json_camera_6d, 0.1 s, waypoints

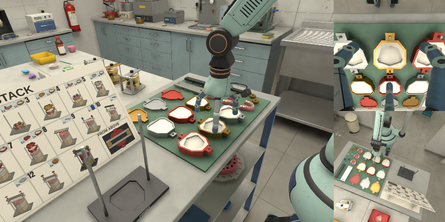R 167 17 706, 5 85 53, -95 20 -23, 132, tips 0 -74 146, 64 37 147, -64 37 147. Base. Camera 476, -5 -84 -53
{"arm": {"position": [0.167, 0.017, 0.706], "rotation": [0.301, 0.496, -0.814, -0.952, 0.200, -0.230], "gripper": 0.132, "thumb": [0.000, -0.074, 0.146], "index": [0.064, 0.037, 0.147], "middle": [-0.064, 0.037, 0.147]}, "base": [0.000, 0.000, 0.000]}

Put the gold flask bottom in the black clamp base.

{"arm": {"position": [0.167, 0.017, 0.706], "rotation": [0.306, 0.496, -0.813, -0.951, 0.201, -0.235], "gripper": 0.133, "thumb": [0.000, -0.075, 0.147], "index": [0.064, 0.037, 0.146], "middle": [-0.064, 0.037, 0.146]}, "base": [0.000, 0.000, 0.000]}
